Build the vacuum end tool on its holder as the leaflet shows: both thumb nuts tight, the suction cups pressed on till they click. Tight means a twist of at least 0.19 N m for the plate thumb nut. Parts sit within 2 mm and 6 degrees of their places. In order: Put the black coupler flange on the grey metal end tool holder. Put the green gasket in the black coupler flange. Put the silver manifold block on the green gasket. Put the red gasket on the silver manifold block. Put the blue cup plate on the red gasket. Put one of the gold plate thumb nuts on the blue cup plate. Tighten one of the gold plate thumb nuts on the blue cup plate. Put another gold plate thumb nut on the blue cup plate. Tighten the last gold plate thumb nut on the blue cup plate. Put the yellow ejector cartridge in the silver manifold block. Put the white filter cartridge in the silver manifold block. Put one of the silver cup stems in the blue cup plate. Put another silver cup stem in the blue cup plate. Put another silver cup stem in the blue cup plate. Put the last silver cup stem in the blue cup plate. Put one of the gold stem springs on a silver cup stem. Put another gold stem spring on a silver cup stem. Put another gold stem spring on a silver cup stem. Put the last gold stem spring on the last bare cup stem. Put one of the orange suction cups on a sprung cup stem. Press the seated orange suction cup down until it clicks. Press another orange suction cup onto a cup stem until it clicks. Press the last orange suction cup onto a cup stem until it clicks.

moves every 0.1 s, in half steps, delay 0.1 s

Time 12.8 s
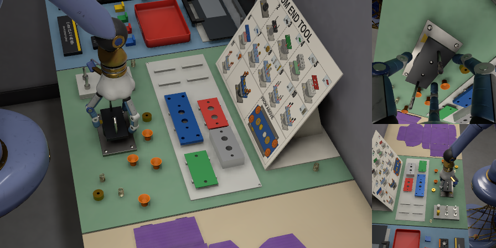C543 R458758536499600499597501525081t500447647i540524647m460524647e412634510

R507444493500472500500t500505500i491495499m509495499
R516446488500468500500t500503500i499499500m501499500
R523448481501466501500t500506499i495497499m504497499
R533458476501466501500t500503500i503502501m497501501
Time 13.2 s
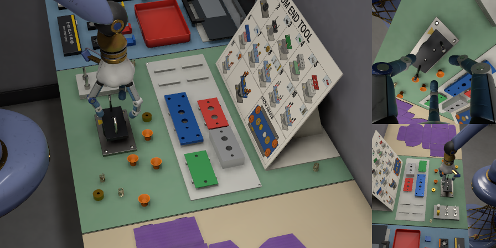C543 R460746534500600499590500543067t500454647i534520646m466520646e405631506

R541472470499466501500t500501500i502501500m498501500
R545484465499466501500
R546494461500466500500
R548502460500466500500
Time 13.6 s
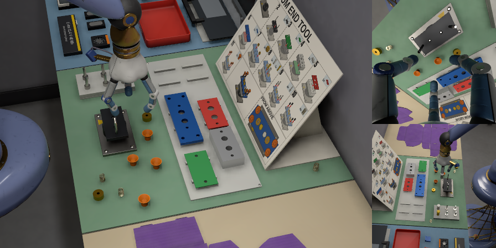C543 R469739527499600500576501565069t500457647i537521647m464521646e407631503

R546508461500464500500
R546512461501466499500
R548514460500466497500
R548514463499466499500
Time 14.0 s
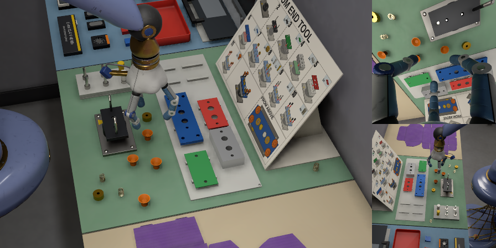C543 R479741519499600500555500583069t500457647i537521646m463521646e414634500

R545516465500466500500e539520476
R544518464501466499500
R544520461501466499500
R544520464499466499500
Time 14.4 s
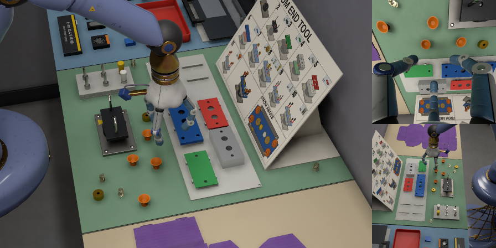C543 R491745509499600500528500596069t500457647i537521646m463521646e425640494

R547520467500466497500
R548520465501466499500
R547522464500466500500
R543526468500466497500
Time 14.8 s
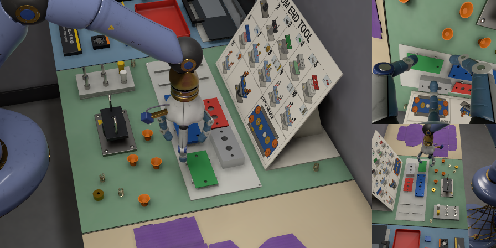C543 R500749502499600501505499600069t500457647i537521646m463521646e431645490

R537530472500468497500
R527532476499474499500
R518536486499484499500
R507526495500492497500
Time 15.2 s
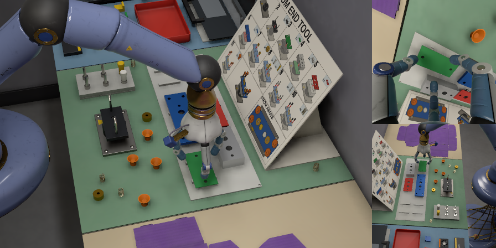C543 R508757495499600500479500598069t500457647i537521646m463521646e440654485

hold
hold
R500510497
R500522494
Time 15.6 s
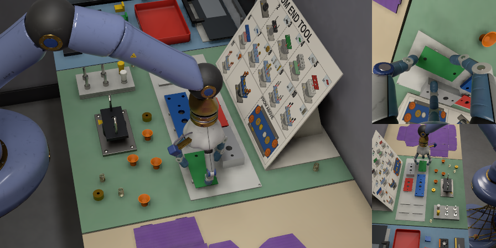C543 R509760495500600500477500597069t500457647i537521646m463521646e440654485

R500526494501502501500
R500522497
R499512499500500500500
R499510499t500503500i498499500m501498501
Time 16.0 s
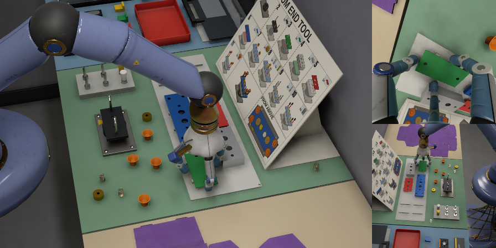C543 R509764494500600501477499597069t500457647i537521646m464522646e442656484

Rt500505500i496498500m503497501
Rt500505500
Rt500505500i496498500m504497500
Rt500501500i499500500m501499500
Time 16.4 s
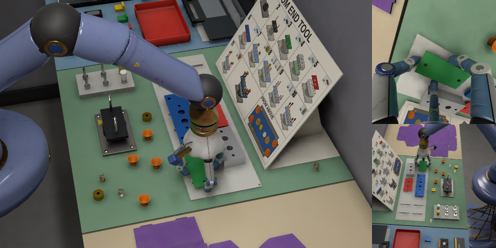C543 R509765494500600501477499597063t500461647i535520646m466520647e442657484

Rt500502500i497498500m504498499
hold
Ri497498499
Rm503499499
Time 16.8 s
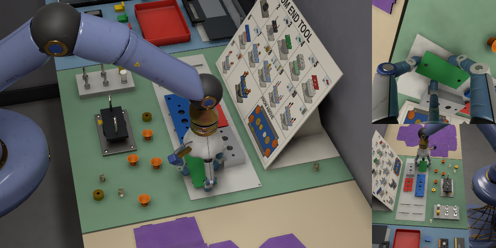C543 R509765494499600501477499597061t500462647i534519647m467519647e442657484

Ri497499499
hold
R500496500
R497480503
R488460508
R464448524
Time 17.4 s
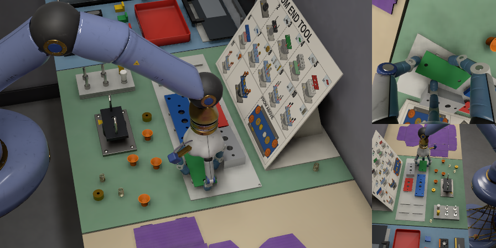C543 R509763494500600501477499597061t500462647i534519646m467519646e441656484

R442444539
R424448547
R416454550
R415460555
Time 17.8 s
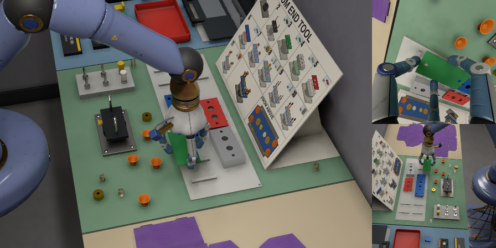C543 R497752502500600500477500597061t500462647i534519646m467519646e430644488

R417466555
R419466550
R416462550
R416464553
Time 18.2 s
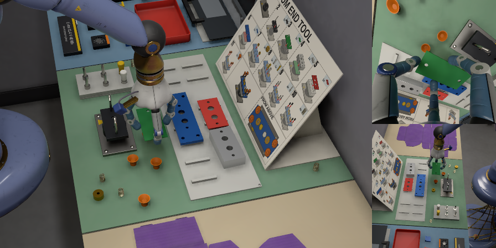C543 R479743513501600500477500597061t500462647i534519646m467519646e414634493

R419470553t500501499
R430486547i496499500m503500500
R444502538
R467520524
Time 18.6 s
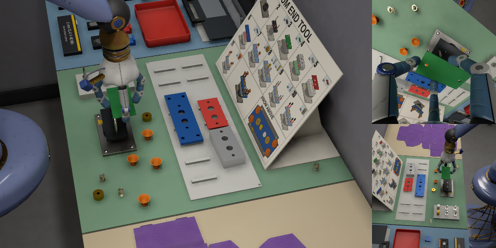C543 R460738525500600500477500597061t500462646i534519647m467519647e398628499

R488530510m503499499
R497522503
R499506501500500500500
hold
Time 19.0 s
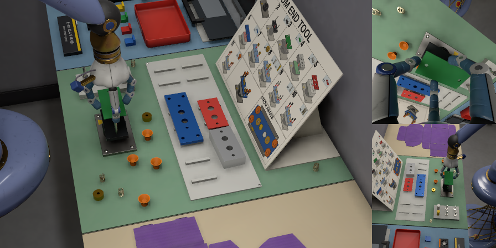C543 R457742528499600500477499597061t500462646i534519647m467519647e400629499

hold
R501506499501500501500i497500499m503499500
R501514499503500503500
R501516501
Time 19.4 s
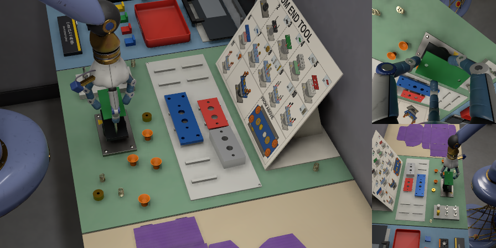C543 R457743528499600501477499597061t500462646i534520647m467519646e400629499

R501512501i497499499
R500506500
hold
hold
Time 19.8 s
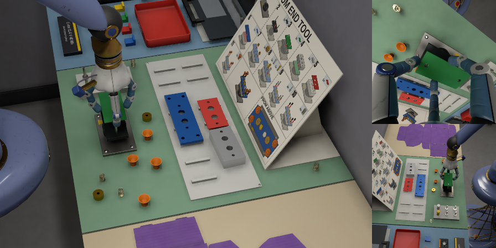C543 R457745528498600501477498597061t500462646i534520646m467519647e403629499

R499502499
R499510499
R499532499
R499550501
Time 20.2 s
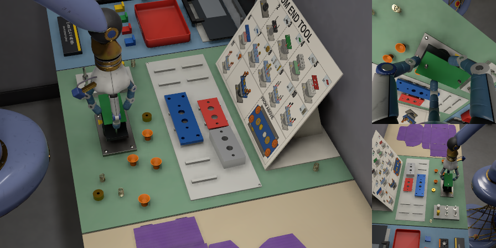C543 R457748528499600502477498597061t500462646i534520646m467519647e404630499

R500548500
R500536500m504499499
R500522500
R500512500m503499500
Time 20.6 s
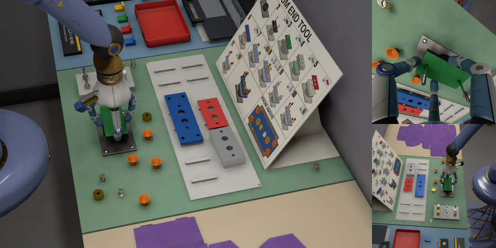C543 R456757528498600501477498597061t500462646i534520646m467519647e412633499

Ri499500500m501500500
Rt500499500i501500500m499500500
R500498500t500498500i501501500m499501500
Rt500497500i502501500m498501500
Rt500497500i502502500m498502500
Rt500497500i503502500m497502500
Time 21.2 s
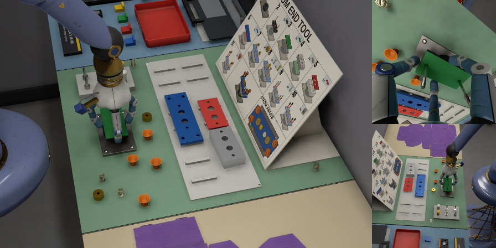C543 R457758528499600502477498597067t500459646i536521646m464521647e413633499

Rt500497500i502501500m497502500
R500494500500502500500
R501476499500506500500
R506460497500514500500t500496501i503501501m497502500
R518454495500524500500t500493501i506503501m494503500
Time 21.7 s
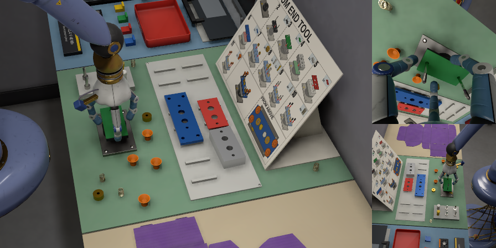C543 R457753527499600502483498599072t500456646i538522646m462522647e409631499

R532458494500530500500
R545470492500532500500t500496500i504502500
R553484492499534501500
R558494490499536501500
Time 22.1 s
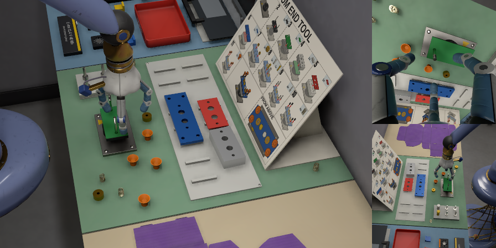C543 R465746526499600502504498600083t500450647i543524647m457525647e408631499

R559500489500534500500
R556502492499534499500
R558506493499534499500
R559506492500534497500
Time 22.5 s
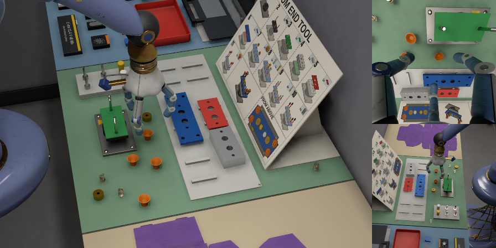C543 R479747524498600501534499594084t500450647i544525647m457525647e419636499

R558506490500534497500
R555506493500534500500
R556504495500534500500
R558504493499534499500
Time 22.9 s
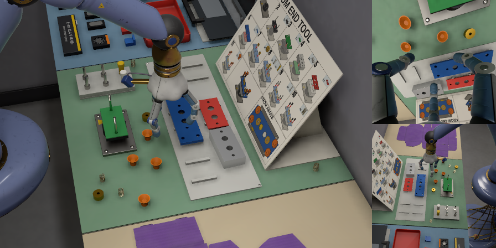C543 R491748522498600501555500583084t500450647i544525647m457525647e426640500

R558504493499534499500
R558506493500534497500
R558506493500534497500
R559506492499534499500
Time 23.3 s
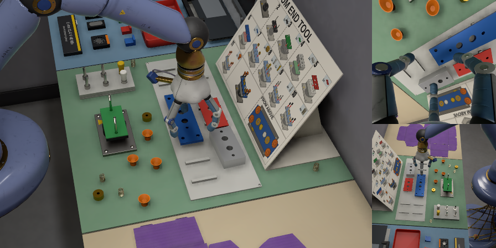C543 R505749521499600501577500563084t500450647i544525647m457525647e436649502

R559506492499534499500
R558506490500534497500
R556506492500534497500
R552510493501532499500
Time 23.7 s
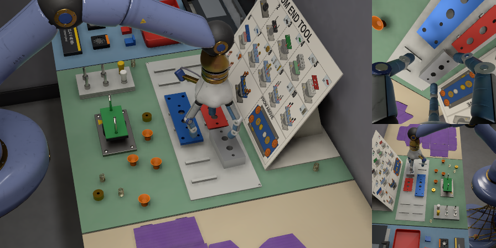C543 R517750519500600500590500543084t500450647i544525647m457525647e442656504

R548514492501528499500
R535520491499520499500
R524520495499512499500
R513512498
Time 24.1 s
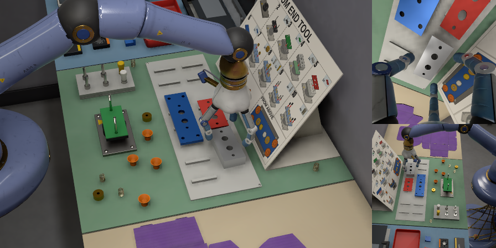C543 R526754517499600500597500526084t500450647i544525647m457525647e449666505

hold
hold
R499502499
R500518497501496499500
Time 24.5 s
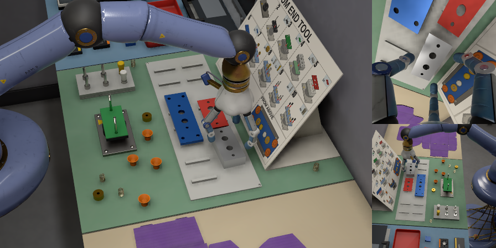C543 R527755517500600500597500525084t500450647i544525647m457525647e451668505

R501532496501494499500
R501538496
R499536499
R500522500
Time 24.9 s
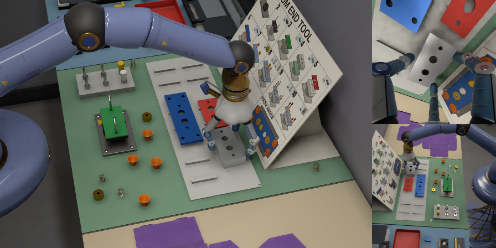C543 R527762516500600501596499527084t500450647i544525647m457525647e452670505

R500506500
hold
Rt500503500i498499500m503499500
Rt500508500i493496500m507496500
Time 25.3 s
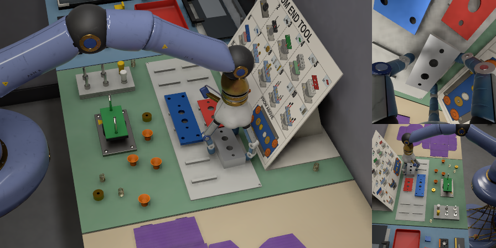C543 R527764516501600501596499527083t500450647i543525647m457525647e452671505

Rt500512500i490494500m510494500
Rt500512500i490494500m510494500
Rt500499500i501501500m510494500
Rt500506498i495496498m504495498
